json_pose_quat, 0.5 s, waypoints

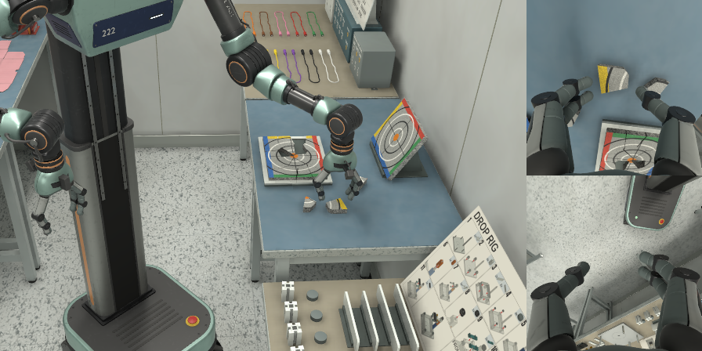R 236 -321 164, 0 2 -100, -19 98 2, 70, tips 0 -44 146, 12 43 147, -12 43 147. L 527 329 49, 1 1 -100, -57 -82 -1, 61, tips 0 40 145, 12 -38 146, -12 -38 147. Base. Camera 1314 -834 1111, -54 60 -59, 72 69 4
{"right": {"position": [0.236, -0.321, 0.164], "rotation": [0.001, -0.095, 0.995, 0.011], "gripper": 0.070, "thumb": [0.000, -0.044, 0.146], "index": [0.012, 0.043, 0.147], "middle": [-0.012, 0.043, 0.147]}, "left": {"position": [0.527, 0.329, 0.049], "rotation": [0.006, -0.954, 0.301, -0.001], "gripper": 0.061, "thumb": [0.000, 0.040, 0.145], "index": [0.012, -0.038, 0.146], "middle": [-0.012, -0.038, 0.147]}, "base": [0.000, 0.000, 0.000]}

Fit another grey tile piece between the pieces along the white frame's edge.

{"right": {"rotation": [0.001, -0.095, 0.995, 0.010], "gripper": 0.071}, "left": {"position": [0.532, 0.326, 0.045], "rotation": [0.010, -0.967, 0.254, -0.001], "middle": [-0.012, -0.039, 0.147]}}
